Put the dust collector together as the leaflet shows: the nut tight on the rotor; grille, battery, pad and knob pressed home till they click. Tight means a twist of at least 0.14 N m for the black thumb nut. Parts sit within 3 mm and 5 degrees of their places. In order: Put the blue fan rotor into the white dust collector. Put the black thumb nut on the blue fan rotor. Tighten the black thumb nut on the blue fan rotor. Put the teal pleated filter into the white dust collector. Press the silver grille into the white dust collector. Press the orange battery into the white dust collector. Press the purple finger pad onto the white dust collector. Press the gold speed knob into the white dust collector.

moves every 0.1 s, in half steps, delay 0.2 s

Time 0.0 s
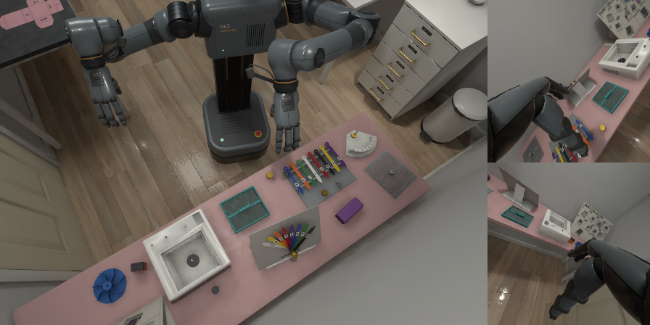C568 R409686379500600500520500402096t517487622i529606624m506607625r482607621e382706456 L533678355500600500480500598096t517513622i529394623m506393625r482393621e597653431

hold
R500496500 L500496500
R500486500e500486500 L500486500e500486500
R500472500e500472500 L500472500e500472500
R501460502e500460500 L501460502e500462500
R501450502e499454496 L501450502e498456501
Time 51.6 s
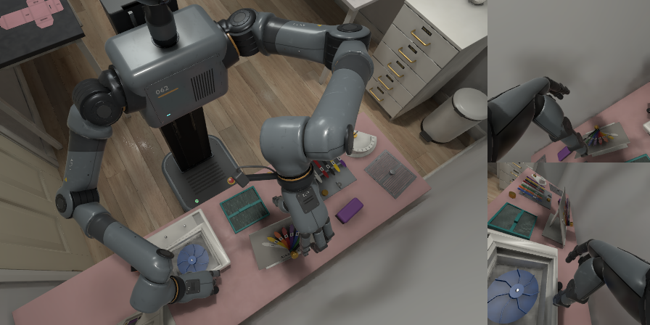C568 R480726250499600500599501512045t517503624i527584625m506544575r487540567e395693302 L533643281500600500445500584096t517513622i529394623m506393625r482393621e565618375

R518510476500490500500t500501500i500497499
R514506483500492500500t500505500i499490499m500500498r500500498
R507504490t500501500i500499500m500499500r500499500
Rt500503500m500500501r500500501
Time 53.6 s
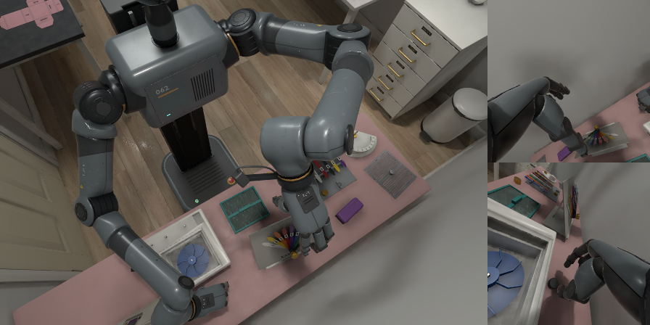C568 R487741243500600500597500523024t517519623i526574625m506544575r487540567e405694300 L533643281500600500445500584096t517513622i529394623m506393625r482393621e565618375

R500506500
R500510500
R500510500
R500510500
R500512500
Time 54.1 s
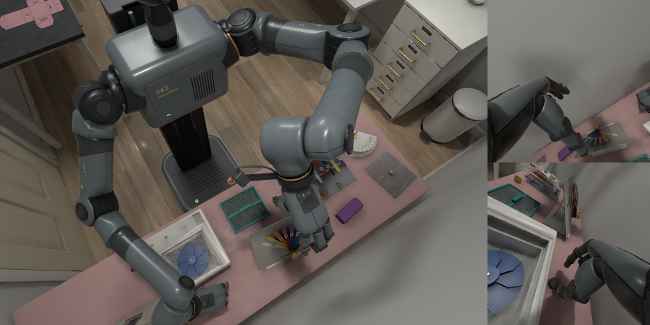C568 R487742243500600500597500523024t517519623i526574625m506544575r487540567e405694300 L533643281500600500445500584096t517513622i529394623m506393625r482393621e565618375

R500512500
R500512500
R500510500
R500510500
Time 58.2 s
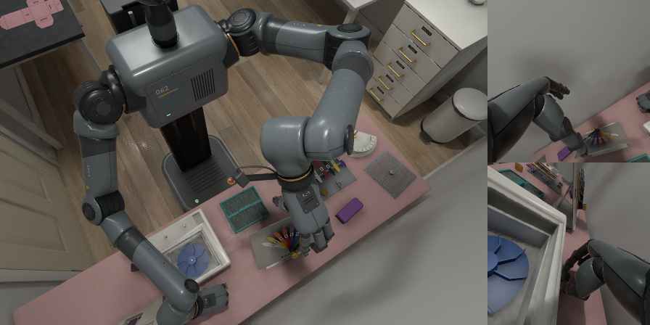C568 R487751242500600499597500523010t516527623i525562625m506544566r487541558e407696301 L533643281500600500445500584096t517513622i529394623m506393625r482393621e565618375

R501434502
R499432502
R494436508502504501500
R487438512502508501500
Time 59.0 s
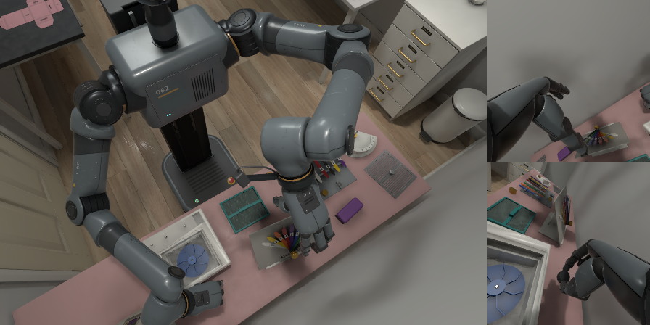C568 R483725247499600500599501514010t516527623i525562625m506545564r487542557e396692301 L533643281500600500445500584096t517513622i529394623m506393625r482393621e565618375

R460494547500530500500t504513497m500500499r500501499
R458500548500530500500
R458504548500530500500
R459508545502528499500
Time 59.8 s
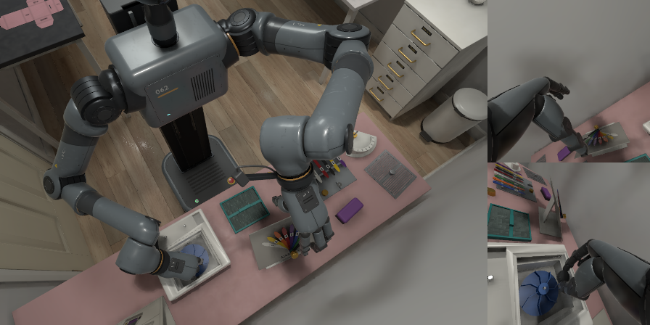C568 R467728265500600500597500475010t517527623i525562625m506545563r486543556e374699322 L533643281500600500445500584096t517513622i529394623m506393625r482393621e565618375

R496538501
R498524501
R500512500
R500506500
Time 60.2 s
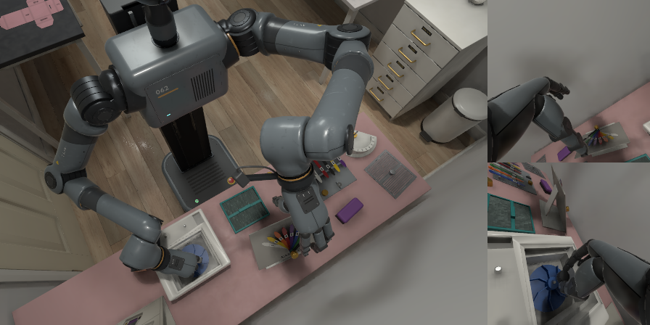C568 R466736266500600500596500473010t517527623i525562625m506545563r486543556e374700325 L533643281500600500445500584096t517513622i529394623m506393625r482393621e565618375

hold
hold
R500500500
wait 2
R500504500
R500508500
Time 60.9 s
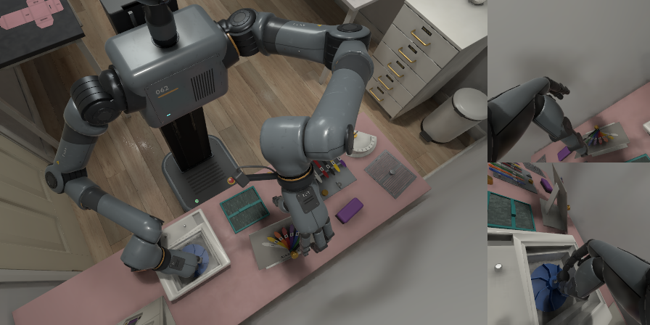C568 R466737266500600500596500473010t517527623i525562625m506545563r486543556e374701325 L533643281500600500445500584096t517513622i529394623m506393625r482393621e565618375

R500510500e506508507
R501510502
R501510502
R502510499
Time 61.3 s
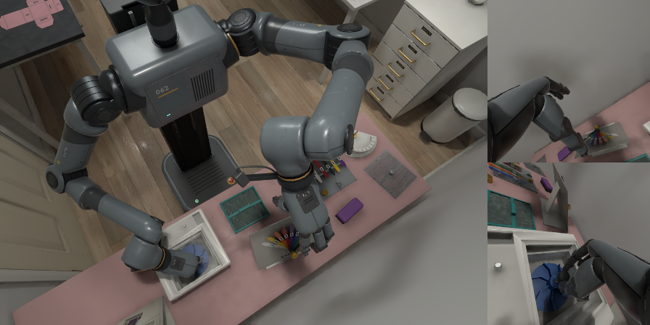C568 R466739266500600500596500473010t517527623i525562625m506545563r486543556e374702326 L533643281500600500445500584096t517513622i529394623m506393625r482393621e565618375

R500510500
R500510500
R500510500
R500510500
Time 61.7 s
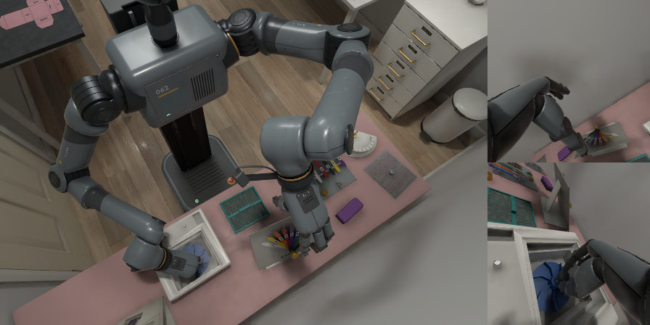C568 R466741266500600500596500473010t517527623i525562625m506545563r486543556e375702327 L533643281500600500445500584096t517513622i529394623m506393625r482393621e565618375

R500510500
R500510500
R500508500
R500500500
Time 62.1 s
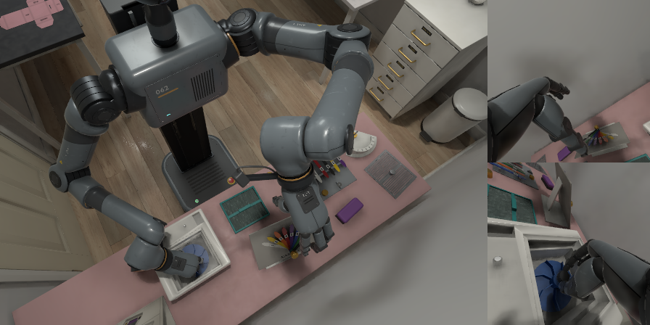C568 R466743266500600500596500473010t517527623i525562625m506545563r486543556e375703327 L533643281500600500445500584096t517513622i529394623m506393625r482393621e565618375

hold
hold
hold
hold
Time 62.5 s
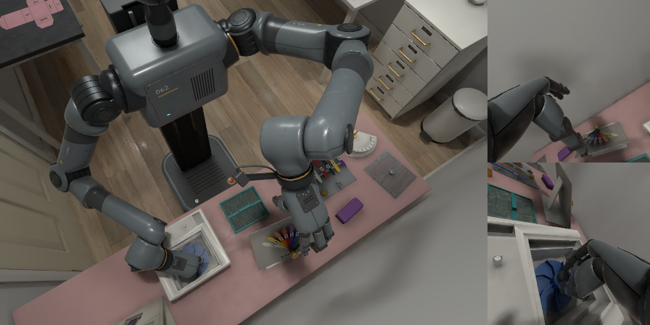C568 R466743266500600500596500473010t517527623i525562625m506545563r486543556e375703327 L533643281500600500445500584096t517513622i529394623m506393625r482393621e565618375

hold
hold
hold
R500502500
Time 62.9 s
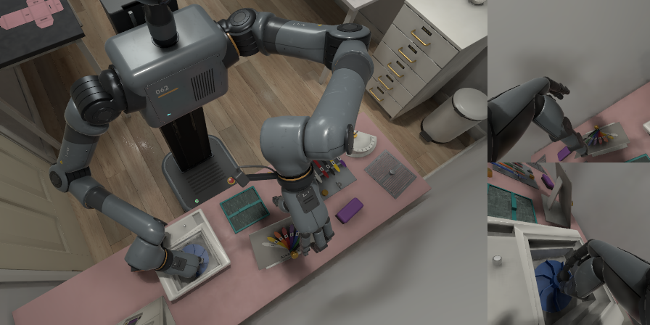C568 R466743266500600500596500473010t517527623i525562625m506545563r486543556e375703327 L533643281500600500445500584096t517513622i529394623m506393625r482393621e565618375

hold
R498504501
hold
hold
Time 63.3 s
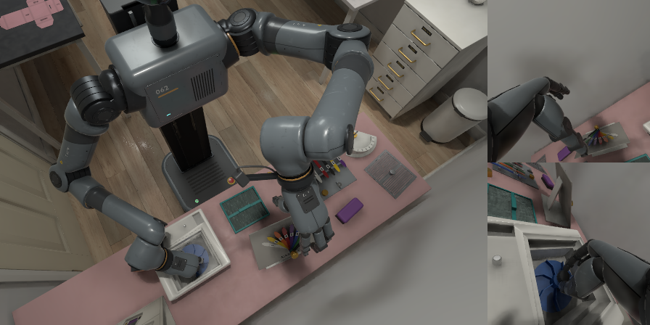C568 R466743266500600500596500473010t517527623i525562625m506545563r486543556e375703327 L533643281500600500445500584096t517513622i529394623m506393625r482393621e565618375

hold
hold
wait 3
R500504500500504500500
R498502501500518500500
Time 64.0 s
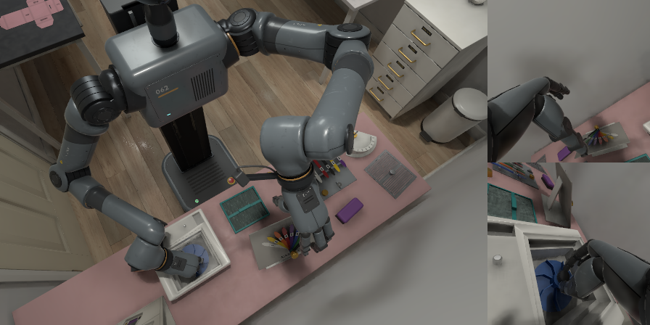C568 R466743266500600500596500473010t517527623i525562625m506545563r486543556e375703327 L533643281500600500445500584096t517513622i529394623m506393625r482393621e565618375

R498502501501530502500
R498502501500536500500
R500500500500536500500
R500502500500536500500
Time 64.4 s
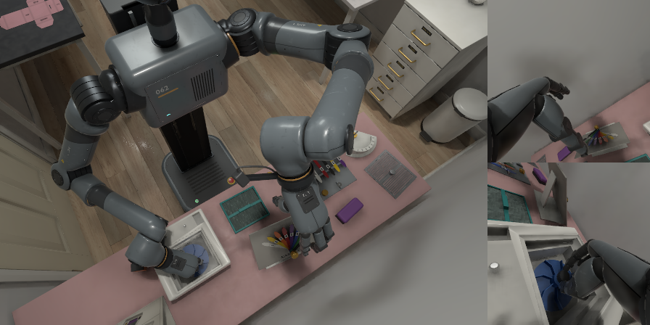C568 R466744266499600501591501459010t517527623i525562625m506545563r486543556e376705331 L533643281500600500445500584096t517513622i529394623m506393625r482393621e565618375

R500502500498536501500
R500500500498536501500
R500502500500536500500
R502504499500536500500
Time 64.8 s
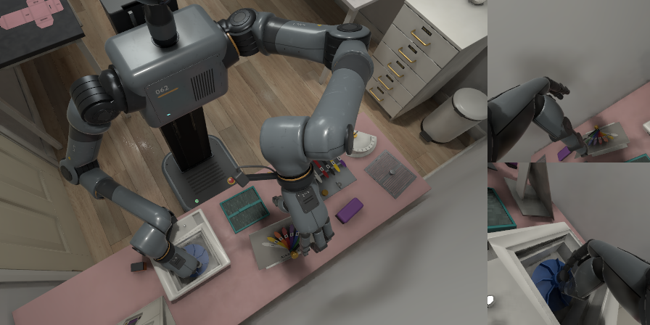C568 R465744266500600501577501436010t517527623i525562625m506545563r486543556e379710337 L533643281500600500445500584096t517513622i529394623m506393625r482393621e565618375

R502504501500536500500
R501504502500536500500
R500504500500536500500
R502502499500536500500
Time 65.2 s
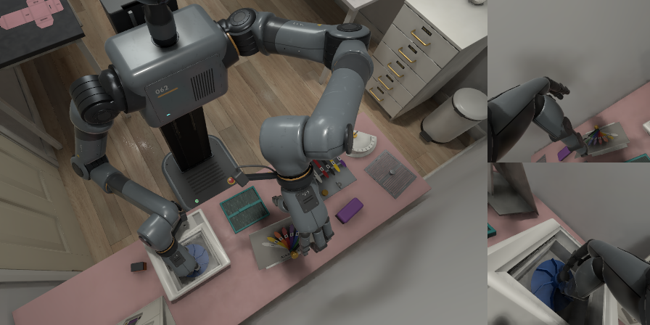C568 R465744266500600501557501418010t516526623i525562624m506545563r486543556e385714343 L533643281500600500445500584096t517513622i529394623m506393625r482393621e565618375

R502502501498536501500
R502504501499538502500
R502504499501538502500
R502504499500536500500
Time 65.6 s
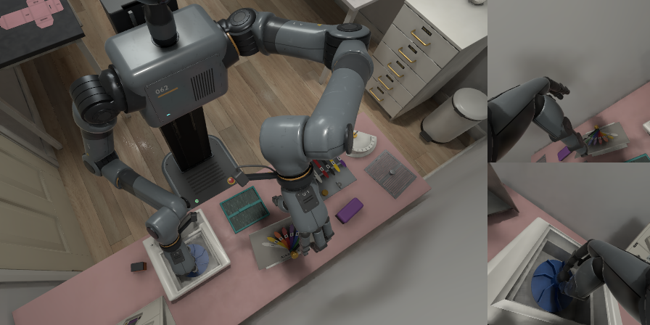C568 R465744266500600500532500405010t516527623i525562624m506545563r486543556e392718347 L533643281500600500445500584096t517513622i529394623m506393625r482393621e565618375

R502502501500536500500
R502502501500536500500
R502504499500536500500
R502504499500536500500
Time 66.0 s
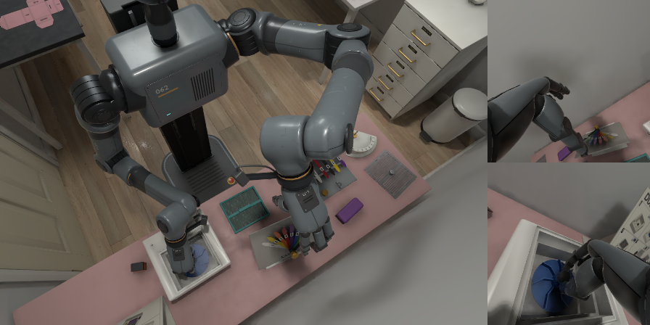C568 R465744267500600500505500400010t516526623i525562624m506545563r486543556e399720349 L533643281500600500445500584096t517513622i529394623m506393625r482393621e565618375

R502502501501532502500
R504502499501520502500
hold
Rt506514497i499490497
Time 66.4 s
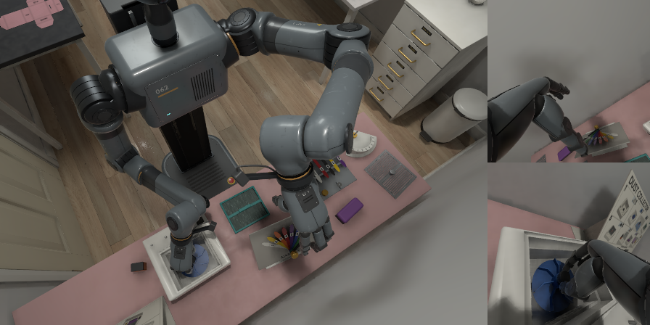C568 R465744267500600500481500402010t515527623i525562624m506545563r486543556e406721350 L533643281500600500445500584096t517513622i529394623m506393625r482393621e565618375

hold
Rt502513497i499489496
hold
Rt502512497i499490496
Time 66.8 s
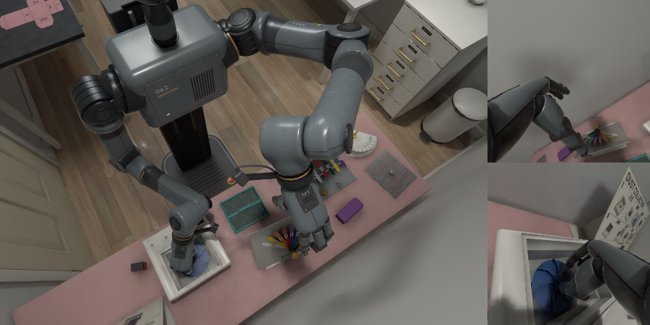C568 R465744267500600500480500402011t516526623i525562625m506545563r486543556e406721350 L533643281500600500445500584096t517513622i529394623m506393625r482393621e565618375

R502502499t503511497i499491497
hold
Rt503511498
hold
hold
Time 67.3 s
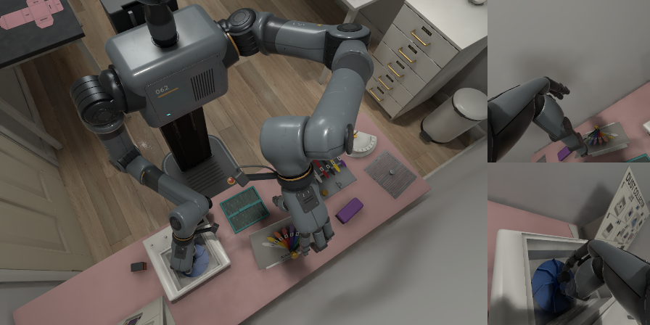C568 R465744267500600500480500402010t514527623i525562624m506545563r486543556e406721350 L533643281500600500445500584096t517513622i529394623m506393625r482393621e565618375

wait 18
R502502499500502500500
R502502499500514500500
R502502499500524500500
R502502499500530500500
R501502498500532500500
R501502498500532500500
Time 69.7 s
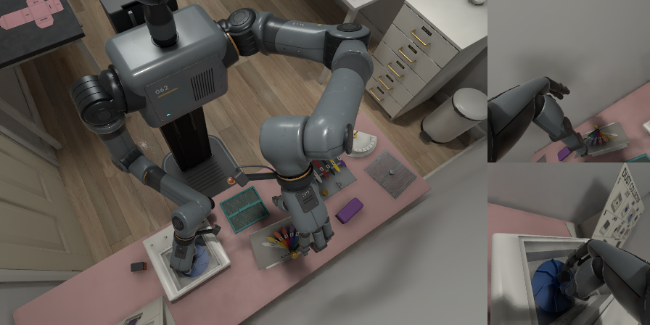C568 R465744267500600500468500405010t514527623i525562624m506545563r486543556e411721350 L533643281500600500445500584096t517513622i529394623m506393625r482393621e565618375

R501502498500530500500
R502502499500530500500
R502502499500532500500
R501502498500530500500
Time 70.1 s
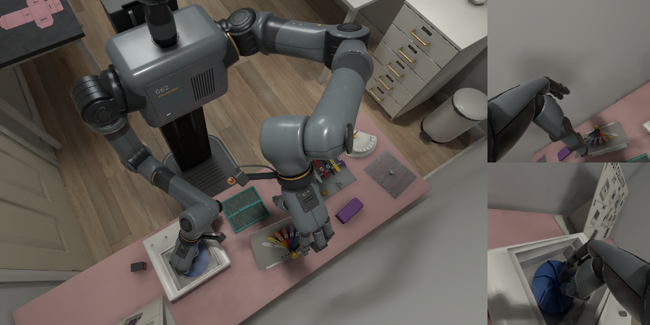C568 R465744267501600500447500415010t513526623i525561624m506545563r486543556e418721350 L533643281500600500445500584096t517513622i529394623m506393625r482393621e565618375

hold
Rt505511498
R501502498
hold
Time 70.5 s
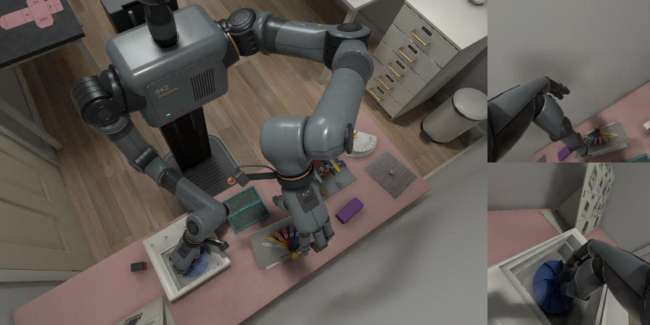C568 R465744267501600500434500425010t513526623i525561624m506545563r486543556e422721349 L533643281500600500445500584096t517513622i529394623m506393625r482393621e565618375

R499500498t504508498i499494498
Rt501502500i500498500
Rt500499500i500501500
Rt500499500i500501500
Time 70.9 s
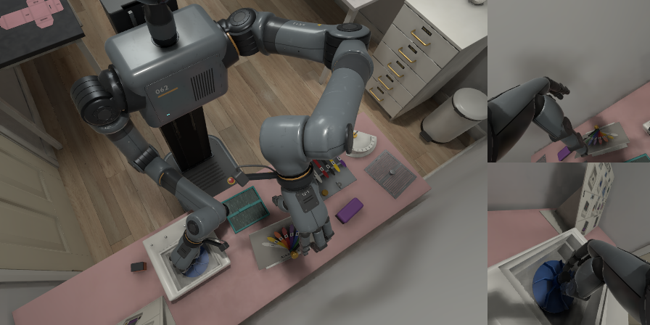C568 R465744267501600500434500425011t513526623i525561624m506545563r486543556e422721350 L533643281500600500445500584096t517513622i529394623m506393625r482393621e565618375

Rt500499500i500502500
Rt500498500i500503500
Rt500497500i500503500
Rt501497500
Rt501499500i500502500m500500501r500500501
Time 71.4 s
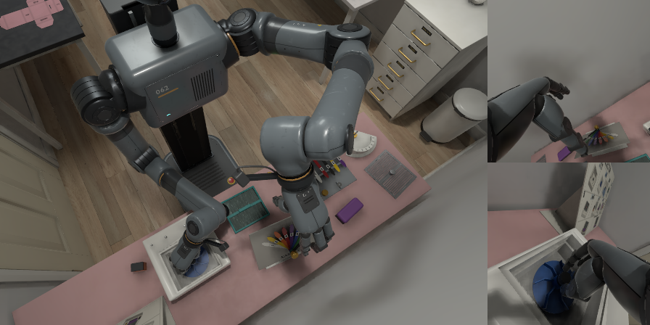C568 R465744267501600500434500425016t512522623i525565624m506545563r486543556e422721349 L533643281500600500445500584096t517513622i529394623m506393625r482393621e565618375

Rt502501500i500503500m500499505r500499505
R501500502t503502500m500500506
Rm500500506r500499505
Ri500501500m500500506r500499505
R500500500t501501500m500500505r500499505
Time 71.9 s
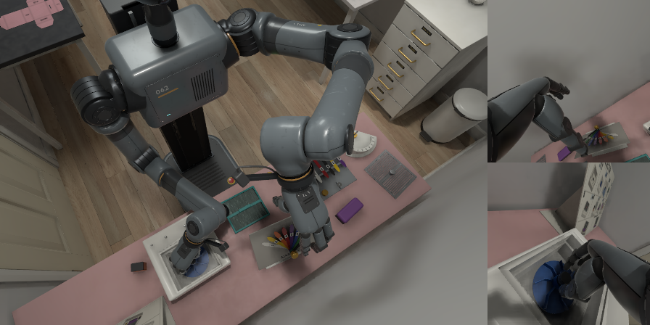C568 R465744267501600500434500425018t515522624i525568624m506544568r487542561e422721349 L533643281500600500445500584096t517513622i529394623m506393625r482393621e565618375

Rm500500504
Rm500500502
hold
Rt501501500
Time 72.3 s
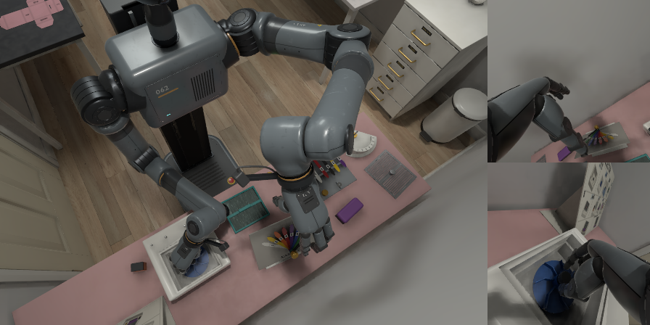C568 R465744267501600500434500425017t516523624i525569624m506544574r487541566e422721349 L533643281500600500445500584096t517513622i529394623m506393625r482393621e565618375

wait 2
R500500500500494500500
R500500500500472500500
R498500499500450500500
R498500499500440500500
R498500501499438498500
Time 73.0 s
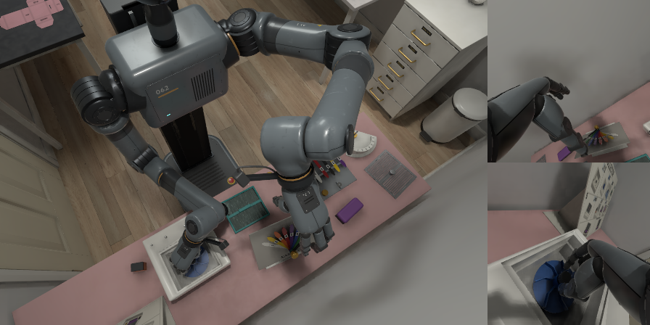C568 R465744267500600500445500416017t517523624i525569624m506544574r487541566e417721350 L533643281500600500445500584096t517513622i529394623m506393625r482393621e565618375

R500500500499438498500
R500500500500438500500
R500500500500438500500
R500498500499438498500
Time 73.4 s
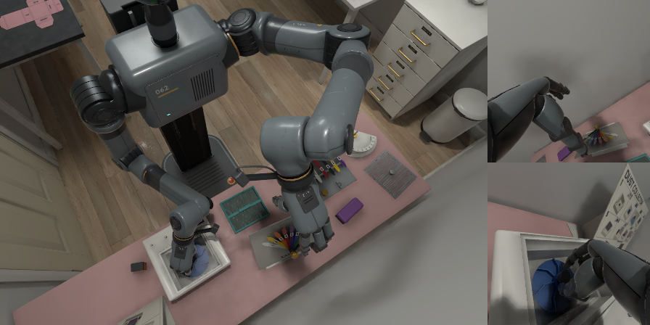C568 R465744267500600500488500401017t517523624i525569624m506544574r487541566e403721351 L533643281500600500445500584096t517513622i529394623m506393625r482393621e565618375

R498498501499440498500
R498500501499444498500
R500500500501446498500
R499498498502448499500
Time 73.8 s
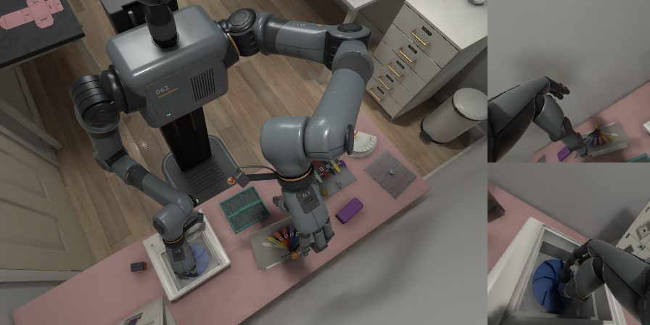C568 R465744267500600500533500406017t517523624i525569624m506544574r487541566e391718349 L533643281500600500445500584096t517513622i529394623m506393625r482393621e565618375

R499498498500450500500
R500500500499452498500
R500500500499454498500
R499498498502456499500
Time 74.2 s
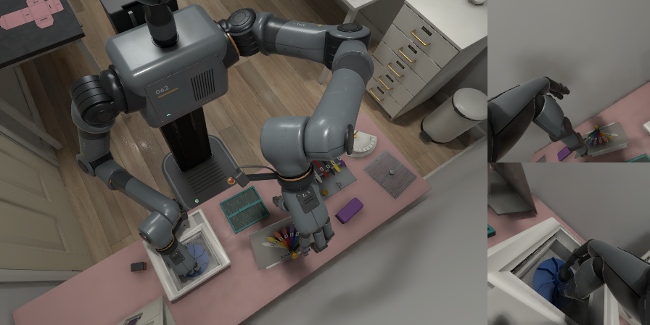C568 R465745267500600500567500426017t517523624i525569624m506544574r487541566e382713342 L533643281500600500445500584096t517513622i529394623m506393625r482393621e565618375

R499498498502456499500
R500500500500456500500
R500500500500454500500
R500498500502454499500
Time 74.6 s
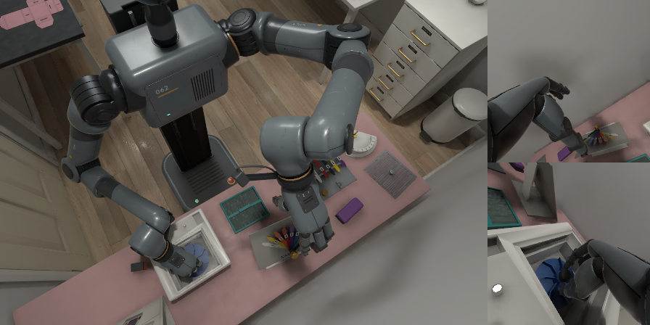C568 R465744267500600501588500452017t517523624i526569624m506544574r487541566e376707334 L533643281500600500445500584096t517513622i529394623m506393625r482393621e565618375

R498500501502452499500
R498500501500448500500
R499500498500446500500i500500501
R499500498502444499500
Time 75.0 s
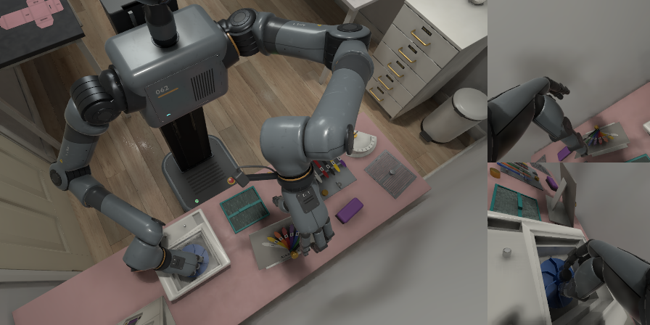C568 R465744267500600501599500486017t517523624i526569625m506544574r487541566e374701325 L533643281500600500445500584096t517513622i529394623m506393625r482393621e565618375

R500500500502442499500
R498498501500440500500
R500498500500438500500
R500500500500438500500i500499499
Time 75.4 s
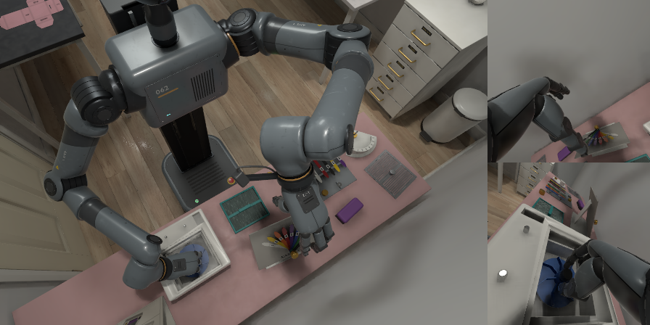C568 R465744267500600501596500529017t517523624i526570626m506544574r487541566e378696315 L533643281500600500445500584096t517513622i529394623m506393625r482393621e565618375

R500500500500438500500
R500500500500444500500
R502498499500468500500
hold
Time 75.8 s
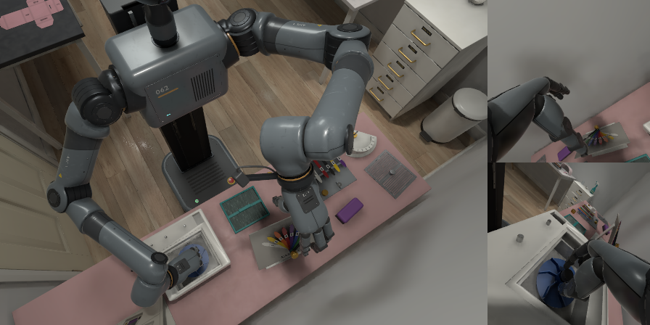C568 R465744267500600500573500569017t517524624i526569625m506544574r487541566e386693306 L533643281500600500445500584096t517513622i529394623m506393625r482393621e565618375

hold
R498500501500500500500
hold
hold
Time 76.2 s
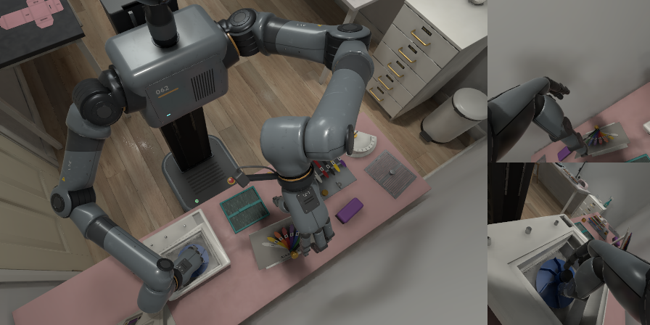C568 R465744267500600500566500575017t517524624i526569625m506544574r487541566e387693305 L533643281500600500445500584096t517513622i529394623m506393625r482393621e565618375

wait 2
Ri500501500
Rt500505500i500496500
hold
Rt500505500
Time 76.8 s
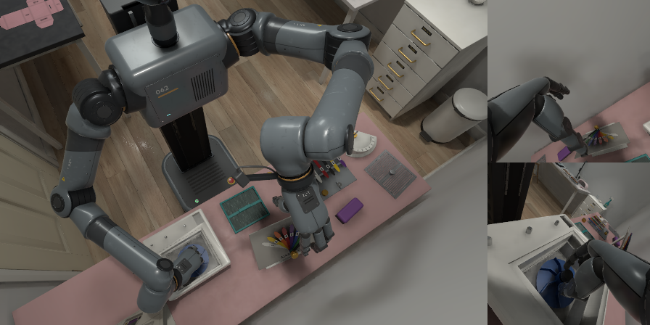C568 R465744267500600500566500575017t517524624i526569625m506544574r487541566e387693305 L533643281500600500445500584096t517513622i529394623m506393625r482393621e565618375

Rt500504500i500501500
Rt500504500i500502500
Rt500504500
Rt500504500
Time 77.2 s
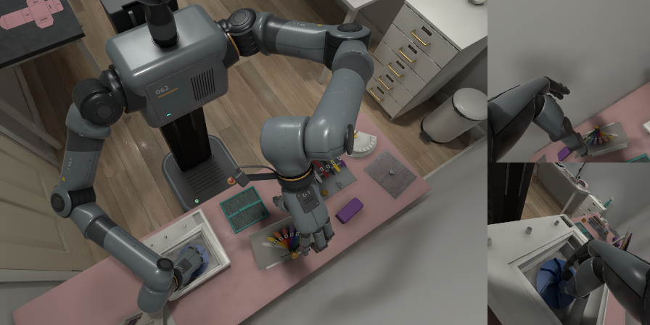C568 R465744267500600500566500575010t517530624i525568625m506544574r487541566e387693305 L533643281500600500445500584096t517513622i529394623m506393625r482393621e565618375

Rt500501500i500498500
Rt500504499i499494499m500500499
Rt500506498i499492498m500500497r500500497
Rt500503499i500496499
Rt500505499i499495499m500500497r500500497
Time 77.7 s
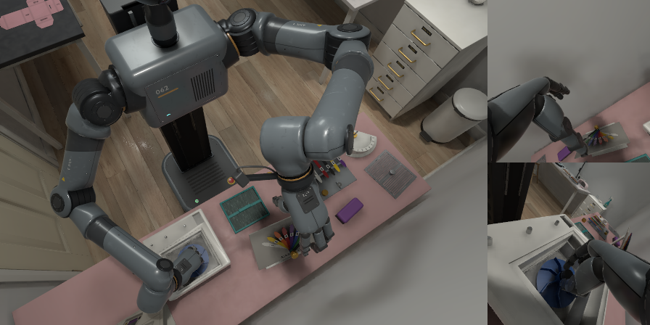C568 R465744267500600500566500575007t517532624i525567625m506544573r487541566e387693305 L533643281500600500445500584096t517513622i529394623m506393625r482393621e565618375

Rm500500497r500500497
Rm500500497
Ri500494499m500500497r500500497
Rr500501498
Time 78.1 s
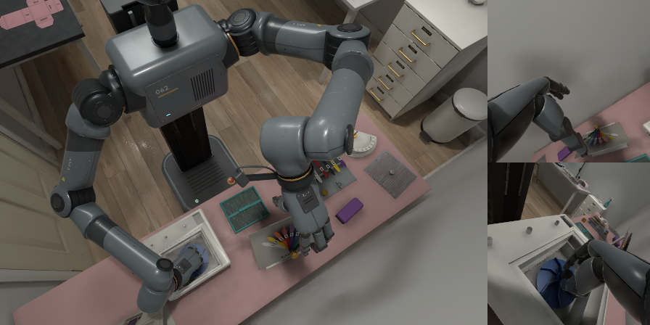C568 R465744267500600500566500575007t517532624i525567625m506544569r487541561e387693305 L533643281500600500445500584096t517513622i529394623m506393625r482393621e565618375

Rt501506498m500500498
Rr500501499
hold
Ri500494498m500500499r500500499
Ri499493498
Rm500500499r500500499
Rt501507498m500500499
Rr500501499
Rm500501499
Ri499492498m500501499
Rm500500499r500500499
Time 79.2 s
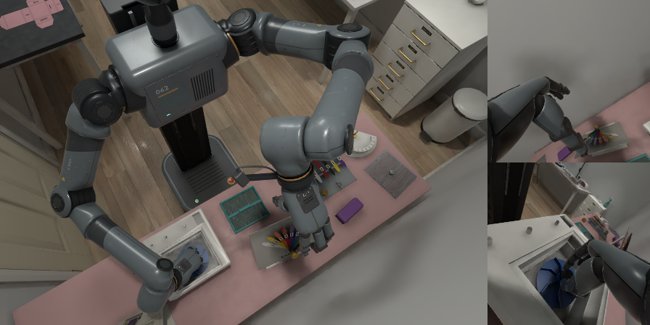C568 R465744267500600500566500575007t517533623i525567625m506545564r486543557e387693306 L533643281500600500445500584096t517513622i529394623m506393625r482393621e565618375

Rt500508498m500500499
hold
Rt501508498
hold
Rt501509498i499491498
R500500500500520500500
R500500500501552502500
